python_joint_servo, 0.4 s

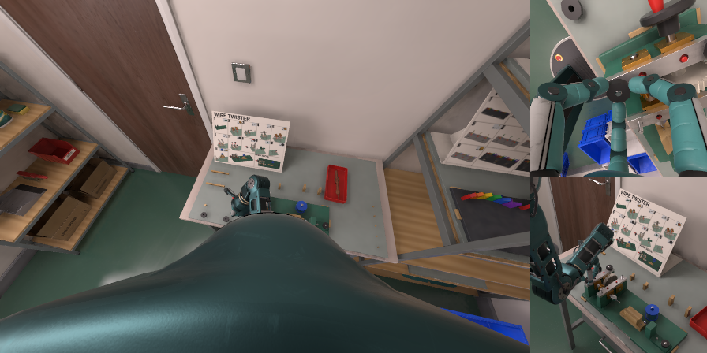R joints -9 2 100 41 -110 84, 355 110 124, 1 0 -100, 45 -89 0, 29, tips 0 -22 150, 20 11 151, -20 12 151. Torso joints 841. Base. Camera 97 5 919, 50 3 -87, 7 -100 0
arm.servo_j([-0.153, 0.029, 1.751, 0.710, -1.928, 1.458])
arm.gripper.move(0.029)
arm.move_thumb(0.000, -0.022, 0.150)
arm.move_index(0.020, 0.011, 0.151)
arm.move_middle(-0.020, 0.012, 0.151)
torso.move(0.841)
base.move(0.000, 0.000, 0.000)

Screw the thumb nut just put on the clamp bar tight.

arm.servo_j([-0.157, 0.049, 1.725, 0.705, -1.969, 1.410])
arm.gripper.move(0.028)
arm.move_thumb(0.000, -0.024, 0.151)
arm.move_index(0.021, 0.012, 0.152)
arm.move_middle(-0.019, 0.011, 0.152)
